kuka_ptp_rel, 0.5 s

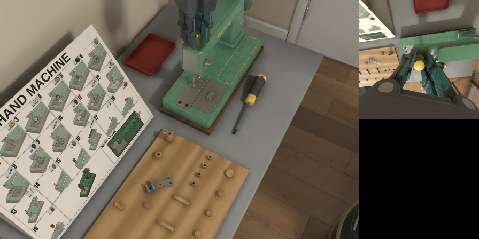R joints 121 15 54 70 -52 -78 -101, 893 -39 235, 0 0 -100, -61 -79 0, 24. Torso joints 530. Base. Camera 727 605 840, 17 -54 -82, -96 -29 -1

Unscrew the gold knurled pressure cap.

PTP_REL {A1 -1.48, A2 0.51, A3 2.72, A4 -0.41, A5 -2.74, A6 -1.64, A7 -17.47}
GRIP(35.9)
